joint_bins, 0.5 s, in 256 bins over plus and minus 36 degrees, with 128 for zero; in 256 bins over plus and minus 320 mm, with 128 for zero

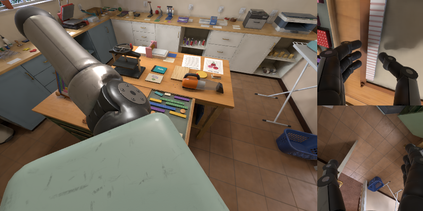R joints -3 135 20 123 -72 44 50, 389 -357 443, 0 0 -100, 0 100 0, 126, tips 0 -75 145, 23 74 147, 0 74 147, -23 74 147. L joints 48 120 -125 100 -7 25 32, 57 620 53, 23 -20 -95, -72 62 -31, 33, tips 0 26 145, 23 -25 147, 0 -25 147, -23 -24 146. Torso joints 866. Base. Head 64 52. Camera 84 69 727, 27 55 -79, 90 -44 0

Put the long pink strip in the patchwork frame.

128 128 128 128 128 128 128 255 128 128 128 128 128 128 128 128 128 128 128 128 109 137 159 152 104 99 133 69 128 129 128 128 128 128 128 128 128 128 128 128 128 128 128 128 128 128
